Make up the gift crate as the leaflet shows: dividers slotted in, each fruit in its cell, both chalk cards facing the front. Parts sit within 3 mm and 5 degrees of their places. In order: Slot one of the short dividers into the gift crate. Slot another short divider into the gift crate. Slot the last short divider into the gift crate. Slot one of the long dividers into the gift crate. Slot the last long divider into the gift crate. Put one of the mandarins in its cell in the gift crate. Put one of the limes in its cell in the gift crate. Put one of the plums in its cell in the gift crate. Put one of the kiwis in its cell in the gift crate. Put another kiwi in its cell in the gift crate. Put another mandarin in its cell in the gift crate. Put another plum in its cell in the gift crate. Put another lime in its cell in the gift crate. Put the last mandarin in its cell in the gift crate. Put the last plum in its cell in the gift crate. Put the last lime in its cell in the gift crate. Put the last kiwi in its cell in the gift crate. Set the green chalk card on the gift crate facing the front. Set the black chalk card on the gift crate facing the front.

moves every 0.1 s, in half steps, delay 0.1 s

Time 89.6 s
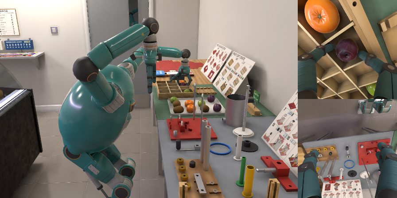C520 R497583525500600500506500600126t500425646i512574647m488574647e438558493 L558648745495600503583506445086t500533641i512462648m488397628e487586746

L498496501t500504502i500499501
L500484500t500504504i500501501
L500470500t500501504i500501501
L502452499t500501503i500502500
L500440500i500501498
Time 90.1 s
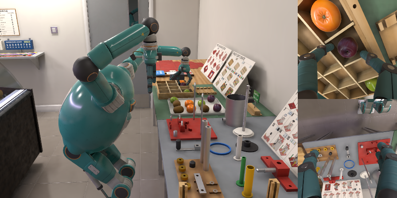C520 R497583525500600500505500600126t500425646i512574647m488574647e438558493 L558643745495600503584506445090t500537644i512463649m488397628e486585746

L500452500t500501500i500498498
L500474500i500498498
Li500499499
L500498500i500500499
hold
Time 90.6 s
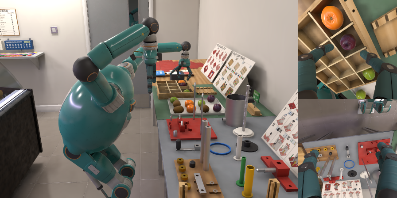C520 R497583525500600500505500600126t500425646i512574647m488574647e438558494 L558635745495600503584506446090t500537645i512463647m488397628e487584745

hold
L500500487501514502500t500514501i500501500m500528517e498490496
L496500471501528502500t500506501m500541519e499492498
L492498454500542500500
L490502446501552502500t500499500m500524506
L490500442501558502500t500501500m500515501
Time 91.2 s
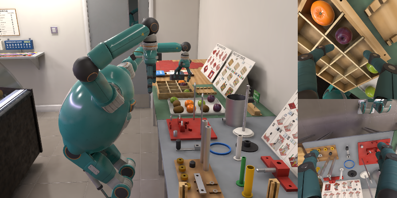C520 R497583525500600500505500600126t500425646i512574647m488574647e438558493 L556635736495600506564507423077t500544646i512463647m488436647e486583745

L490500438501558502500t500501500m500512500
L489500436501560502500t500498500m500512500
L489500438501560502500t500494500m500512500
L489500438501560502500t500493500m500512500
L490500438500558500500t500496500m500512500
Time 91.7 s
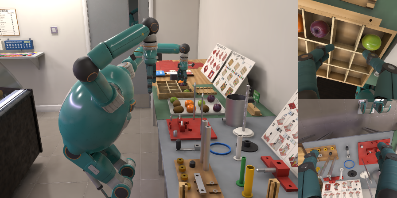C520 R497583525500600500505500600126t500425646i512574647m488574647e438558493 L554634719499600510511510401065t500541646i512464647m488454647e487582745

L490500438502558499500t500500499i500501500m500501500
L489500440502558499500t500495499i500505499m500502500e508490494
L489500440500560500500t500498500i500501500m500503500e510490493
L489498438500560500500m500505500e513492491
L489500438502560499500i500498500m500505500e515492490
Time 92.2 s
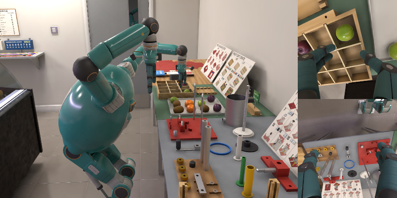C520 R497583525500600500506500600126t500425646i512574647m488574647e438558493 L551634704505599511462512408057t500537645i512466646m488459647e489581743

L489500440502560499500m500504500
L489500440500558500500
L489500440500558500500
L489500440499558498500
L489500440499560498500
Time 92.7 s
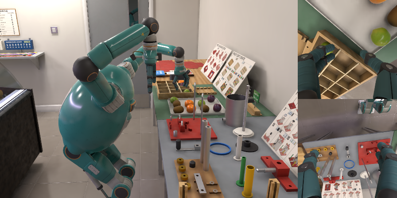C520 R497583525500600500505500600126t500425646i512574647m488574647e438558493 L548634687511599508418514444056t500537646i512464646m488464647e494579740

L489500438501560497500
L489500438501560497500e520488483
L489500440499560498500
L489498440499558498500
L489500440499558498500
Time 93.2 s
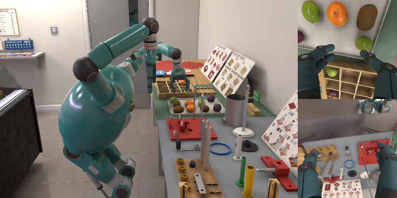C520 R497583525500600500505500600126t500425646i512574647m488574647e438558494 L545634668517599500401517503056t500537646i512464646m488464647e501577734

L489500440497560499500
L491500439497560499500
L492500441499560498500e527494477
L492500441496560497500e525492474
L491500439496560497500
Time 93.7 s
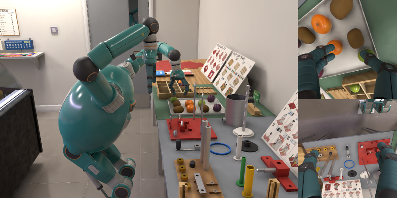C520 R497583525500600500505500600126t500425646i512574647m488574647e438558494 L542634653516598491416518552056t500537646i512464646m488464647e508576729

L489500440497558499500
L491502439497558499500
L490508438497558499500
L491516439497552499500e535506459
L492526450497536499500
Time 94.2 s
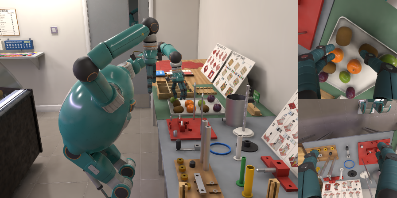C520 R497583525500600500505500600126t500425646i512574647m488574647e438558494 L539635635509598482457520588056t500537646i512464646m488464647e517577720

L495528464497520499500
L498518483498508501500
L498506496500502500500
hold
hold
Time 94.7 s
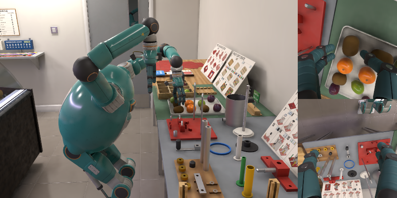C520 R497583525500600500505500600126t500425646i512574647m488574647e438558493 L538640629507598480469521593056t500537646i512464646m488464647e522579714

L499520503500502500500
L497540504
L496544502
L498538501
L500522500
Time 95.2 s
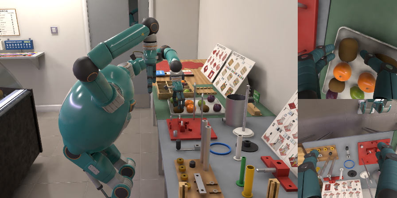C520 R497583525500600500505500600126t500425646i512574647m488574647e438558493 L538648629506598480470521593056t500537646i512464646m488464647e523582714

L500506500
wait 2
Lt500495500i500505500m500505500
hold
Lt500495500m500505500
Lt500495500i500505500m500505500
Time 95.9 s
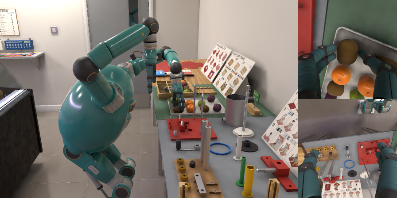C520 R497583525500600500505500600126t500425646i512574647m488574647e438558493 L538649629506598480470521593048t500533646i512468646m488468647e523583714

Lt500495500i500505500m500505500
Lt500495500i500505500m500505500
Lt500500499i500505500m500500499
Li500505500
Lt500495499i500502500m500504499
Lt500489498i500504499m500507499
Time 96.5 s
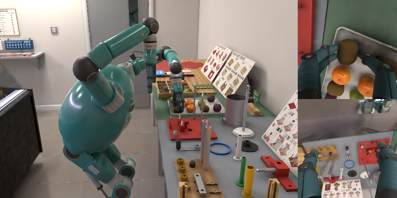C520 R497583525500600500505500600126t500425646i512574647m488574647e438558493 L538649629506598480470521593043t500531645i512473647m488470646e523583714

Lt500485497i500506498m500510499
Lt500488497i500507498
L500496500t500489497i500508498m500510498
L500488500m500510498
L500472500i500508498e493482504
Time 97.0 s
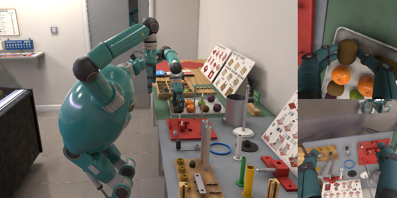C520 R497583525500600500505500600126t500425646i512574647m488574647e438558493 L538649629506598480470521593038t500528645i512474647m488471647e523583714

L500452500e489472501
L503434510500494500500e482470509
L507428526500484500500e472470524
L512442550500468500500
L515472573500454500500
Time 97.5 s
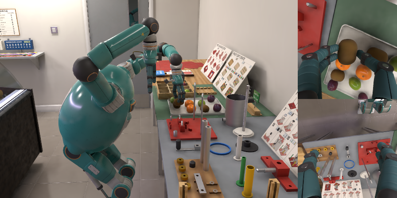C520 R497583525500600500506500600126t500425646i512574647m488574647e438558493 L538635632508598480465521591038t500528645i512474646m488472647e519577717

L517496586500446500500
L517502590500444500500
L517502590503442501500e448504547
L519502589503442501500e448502543
L520500587500444500500
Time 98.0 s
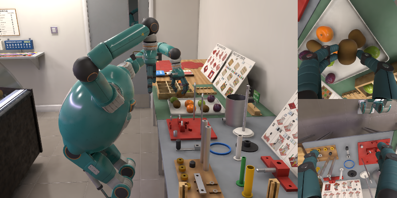C520 R497583525500600500505500600126t500425646i512574647m488574647e438558493 L543632655516598486425521563038t500528645i512474646m488472647e505577732

L518500587500444500500
L519502589502442499500
L519500589502442499500
L520500587502444499500
L520500587503444501500
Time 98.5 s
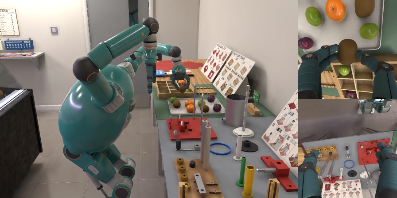C520 R497583525500600500505500600126t500425646i512574647m488574647e438558493 L550632683521598497403522509038t500528645i512474646m488472647e490581743

L520502587501444502500
L521500588500442500500
L519500589502444499500
L519500589502444499500
L520502587502444499500
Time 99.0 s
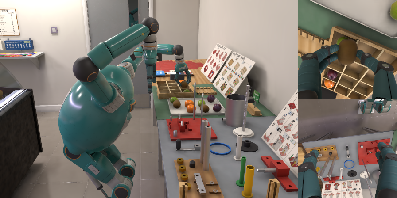C520 R497583525500600500505500600126t500425646i512574647m488574647e438558493 L555633705519598508410521462038t500528645i512474646m488472647e484582746

L521504584502446499500
L516512570503458501500
L509522545501476502500
L506520524502490499500
L503510510
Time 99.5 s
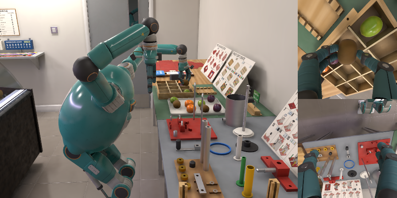C520 R497583525500600500505500600126t500425646i512574647m488574647e438558493 L559635725514598515434520428038t500528645i512474646m488472647e483584747

hold
L499500498500500500500
hold
L499508498t500490498m500510497
L498526496
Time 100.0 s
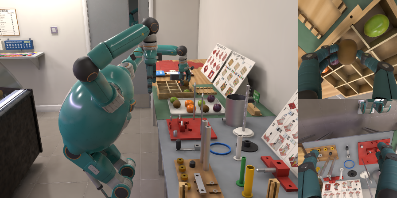C520 R497583525500600500505500600126t500425646i512574647m488574647e438558493 L559637726514598516435521427038t500528645i512474646m488472647e483584747

L498538496
L499540498
L499536498
L499526498
L500516500
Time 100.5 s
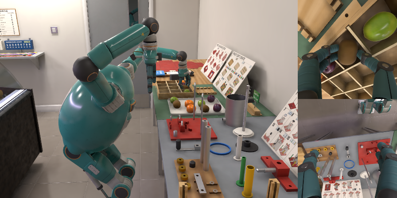C520 R497583525500600500505500600126t500425646i512574647m488574647e438558493 L559647726514598516435522427038t500528646i512475646m488472646e483585747

hold
hold
hold
Lt500495499i500503499m500505499
Lt500501500i500501500m500501500
Lt500502500i500499500m500499500
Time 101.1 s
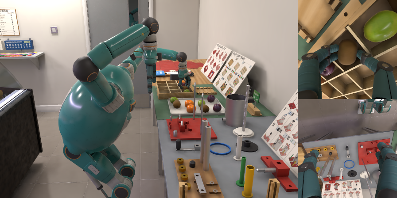C520 R497583525500600500505500600126t500425646i512574647m488574647e438558493 L559648726514598516434521428038t500528646i512474646m488471646e483586747

L499502498500498500500t500503500i500497500m500498500
Lt500503500m500498500
hold
Lt500504500
hold
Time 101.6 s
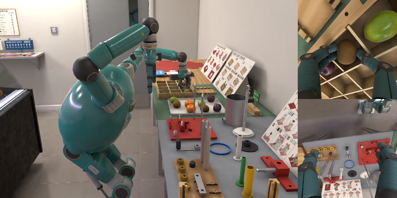C520 R497583525500600500505500600126t500425646i512574647m488574647e438558493 L559648726514598516435521427041t500529645i512471646m488469646e483586747

L501498497496500505500t500505501
L503496501488500511500t500506501
L504494503481500516500
L503492505480500517500
L503494505484500513500t500499500
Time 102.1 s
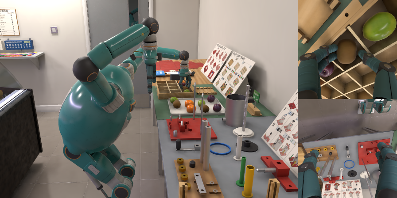C520 R497583525500600500506500600126t500425646i512574647m488574647e438558493 L559647726503600504433505425047t500534646i512471646m488469646e486586746

L502498504492500506500
Lt500498500m500499500
hold
Lm500498500
Lt500494499i500504500m500504500
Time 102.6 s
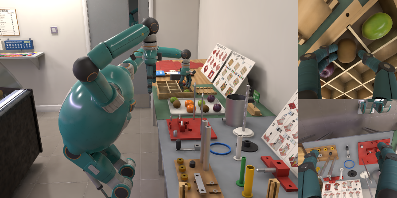C520 R497583525500600500505500600126t500425646i512574647m488574647e438558493 L559646726500600500433500426045t500533646i512471646m488470646e487586746

hold
L500500500t500494499i500504500
Lt500495500i500504500m500499500
Lt500496500i500504500
Lt500501500i500501500
